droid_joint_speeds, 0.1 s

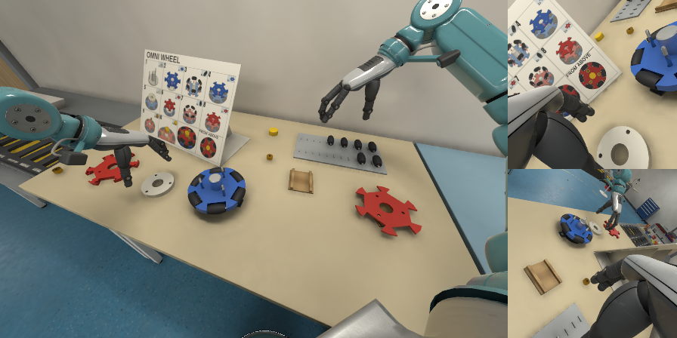R joints 110 73 -70 79 120 -96 -55, 499 -419 167, 0 0 -100, 34 94 0, 96, tips 15 -10 124, 24 104 125, 6 104 126. L joints -58 144 73 91 105 -46 -1, 605 102 73, 1 -1 -100, -60 80 -1, 96, tips 15 10 124, 24 -102 125, 6 -104 126. Torso joints 177. Base. Head -23 44. Camera 202 -31 382, 66 -27 -70, -38 -92 0

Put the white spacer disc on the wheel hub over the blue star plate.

[0.00, 0.00, 0.00, 0.00, 0.00, 0.00, 0.00, 0.01, 0.000, 0.000, 0.000, 0.000, 0.000, 0.000, 0.000, 0.000, 0.000, -0.07, 0.00, -0.05, 0.03, -0.07, 0.09, 0.02, 0.00, 0.000, 0.000, 0.000, 0.000, 0.000, 0.000, 0.000, 0.000, 0.000, 0.000, 0.000, 0.000, 0.00, 0.00, 0.00]
